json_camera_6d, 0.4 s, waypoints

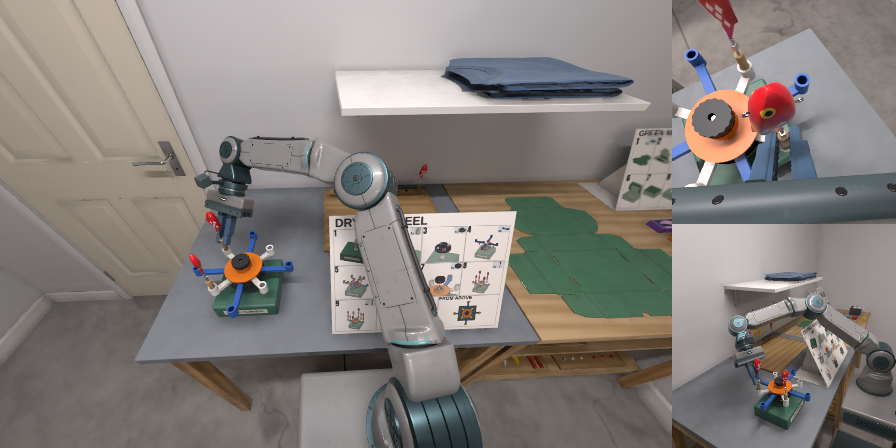R -293 40 624, -23 96 13, -93 -26 27, 11. Base. Camera 616, 0 -72 -69
{"arm": {"position": [-0.293, 0.040, 0.624], "rotation": [-0.291, 0.060, -0.955, -0.928, -0.258, 0.267], "gripper": 0.011}, "base": [0.000, 0.000, 0.000]}

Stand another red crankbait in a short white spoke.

{"arm": {"position": [-0.293, 0.049, 0.633], "rotation": [-0.292, 0.070, -0.954, -0.928, -0.263, 0.265], "gripper": 0.007}, "base": [0.000, 0.000, 0.000]}
